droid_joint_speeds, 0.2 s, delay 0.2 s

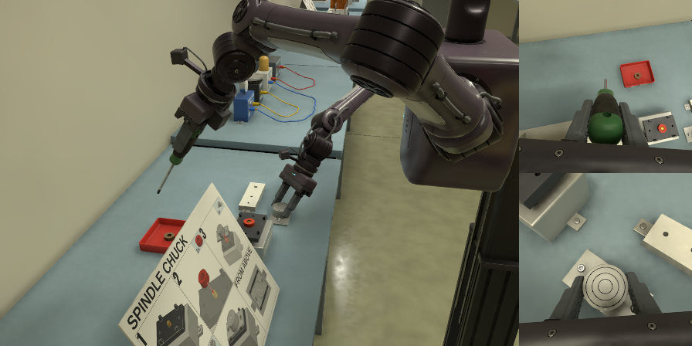R joints 38 69 -76 118 -26 -25 -110, 431 -171 25, 43 36 -83, 64 -76 0, 51. L joints 143 49 -127 112 -59 9 -42, 562 196 375, 52 -14 -84, -26 -96 0, 31. Torso joints 782. Base. Camera 240 1005 741, 19 -87 -45, -98 -21 0

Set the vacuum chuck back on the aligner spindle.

[0.14, 0.11, 0.13, 0.23, -0.29, -0.03, 0.25, 0.62, 0.00, 0.00, 0.00, 0.00, 0.00, 0.00, 0.00, 1.00, 0.000, 0.000, 0.000, 0.00]
